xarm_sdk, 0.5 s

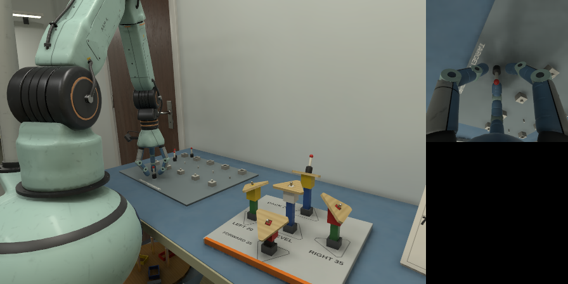R 316 235 35, 0 0 -100, 100 0 0, 32, tips 0 -24 147, 21 12 147, -21 12 146. Base. Camera -153 -591 348, 66 72 -23, 73 -68 -4
arm.set_servo_cartesian([316.3, 234.7, 34.9, -179.8, 0.0, 89.8])
arm.set_gripper_position(194)
arm.move_thumb(0.0, -24.4, 146.6)
arm.move_index(21.0, 11.9, 146.5)
arm.move_middle(-21.0, 12.0, 146.3)
base.move(0.0, 0.0, 0.0)

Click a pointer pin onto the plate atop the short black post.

arm.set_servo_cartesian([316.4, 234.9, 35.3, -179.8, 0.0, 89.8])
arm.set_gripper_position(17)
arm.move_thumb(0.0, -9.4, 146.6)
arm.move_index(6.8, 3.9, 146.8)
arm.move_middle(-6.8, 4.0, 146.6)
